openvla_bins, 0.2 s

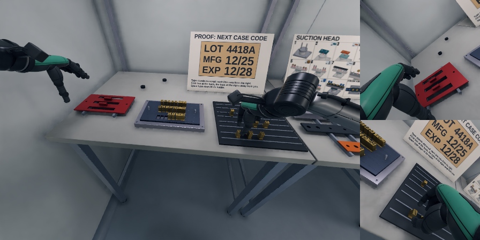R 212 26 458, -1 74 67, 10 -67 74, 15, tips 15 25 124, 15 69 126, 6 43 74, -10 41 66, -22 40 59. L -358 -115 454, 2 56 83, -11 82 -56, 96, tips 15 12 123, 21 -106 124, 4 -106 125, -13 -107 122, -28 -104 102. Base. Camera 372, 1 -74 -67

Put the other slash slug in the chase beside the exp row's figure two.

129 134 135 128 127 127 41 128 128 128 128 128 128 128 128 128 128 128 128 128 128 128 128 128 128 128 128 128 255 128 128 128 128 128 128 128 128 128 128 128 128 128 128 128 128 128 128
